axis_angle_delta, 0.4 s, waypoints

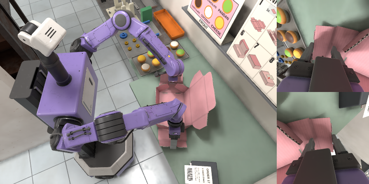R 525 -206 46, -3 -38 -93, -8 -92 38, 61. L 558 177 46, 3 38 -92, -8 -92 -38, 62. Base. Camera 424 -507 1018, -6 52 -85, 100 -2 -8

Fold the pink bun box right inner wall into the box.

right position: -0.1 -0.7 1.4; rotation: 0.99 -0.12 0.00 9.2; gripper: 6.0
left position: 0.1 0.3 1.6; rotation: -0.98 0.12 -0.18 9.4; gripper: 6.0
base: 0.0 0.0 0.0
